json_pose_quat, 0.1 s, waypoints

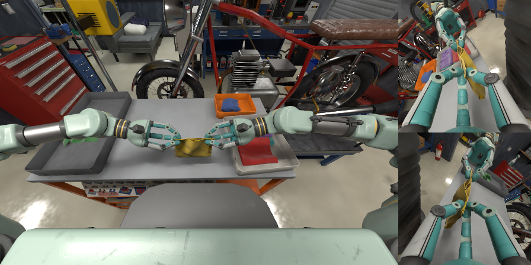R 369 -36 1104, -2 93 -38, 100 2 0, 0, tips 0 -9 148, 5 6 147, -3 7 147. L 365 80 1108, 2 -93 -38, -100 -2 -1, 1, tips 0 9 148, 8 -5 147, -1 -7 146. Base. Head 0 52. Camera 101 0 1488, 61 0 -79, 0 -100 0
{"right": {"position": [0.369, -0.036, 1.104], "rotation": [0.398, -0.579, -0.594, -0.392], "gripper": 0.000, "thumb": [0.000, -0.009, 0.148], "index": [0.005, 0.006, 0.147], "middle": [-0.003, 0.007, 0.147]}, "left": {"position": [0.365, 0.080, 1.108], "rotation": [0.388, 0.592, -0.581, 0.401], "gripper": 0.001, "thumb": [0.000, 0.009, 0.148], "index": [0.008, -0.005, 0.147], "middle": [-0.001, -0.007, 0.146]}, "base": [0.000, 0.000, 0.000], "head": [0.000, 0.907]}

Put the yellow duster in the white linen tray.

{"right": {"position": [0.368, -0.035, 1.105], "rotation": [0.396, -0.579, -0.595, -0.393], "gripper": 0.011, "thumb": [0.000, 0.010, 0.138], "index": [-0.013, -0.008, 0.134], "middle": [0.014, -0.008, 0.133]}, "left": {"position": [0.365, 0.081, 1.108], "rotation": [0.387, 0.591, -0.581, 0.404], "gripper": 0.009, "thumb": [0.000, -0.009, 0.138], "index": [-0.010, 0.006, 0.135], "middle": [0.014, 0.008, 0.133]}, "base": [-0.003, -0.028, 0.000]}
